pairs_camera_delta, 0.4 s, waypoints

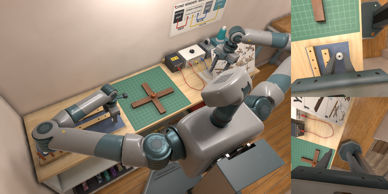R 427 -143 1190, -14 67 73, 64 62 -45, 60. L -191 133 1198, -2 60 80, 50 70 -51, 29. Base. Camera 1101, 3 -60 -80

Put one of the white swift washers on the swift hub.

R: position x=+1 y=+0 z=+1 | L: position x=+121 y=-112 z=+22 rotation rx=-0.2 ry=+0.0 rz=+0.1 grip=-5 | base forward=+0 left=+0 turn_left=+0.0
